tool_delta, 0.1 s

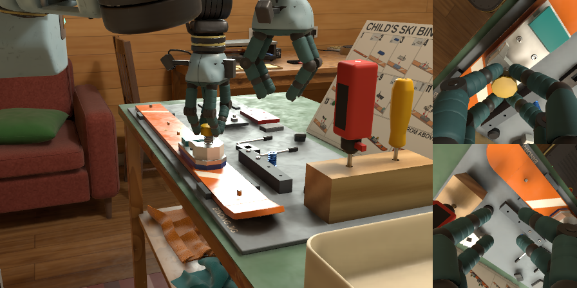R 95 131 691, 0 100 0, -91 0 42, 29, tips 18 -22 131, 19 22 131, -19 22 131, -19 -22 131. L -14 226 822, 0 100 0, 40 0 92, 5, tips 19 12 131, 19 -10 132, -19 -9 132, -19 8 132. Base. Camera 1140, 0 30 95, 100 0 0

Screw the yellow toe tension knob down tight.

R500500500500500500499t500500500i500501500m500500500r500500500 L500500500500500582495t500490496i500517491m500516491r500484491 B500500500
